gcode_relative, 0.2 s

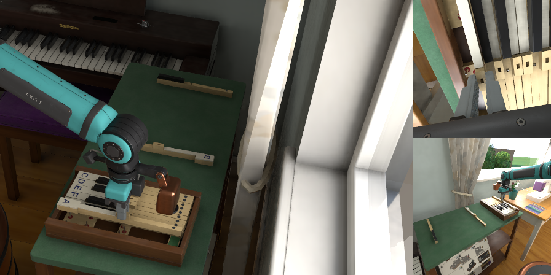R 637 -349 89, 0 0 -100, 37 93 0, 12. Camera 577 -1300 1137, 18 74 -65, 98 -17 9

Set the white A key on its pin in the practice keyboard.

G91 G1 X-0.4 Y0.3 Z-4.8 A0.0 B0.0 C0.0 S0.4
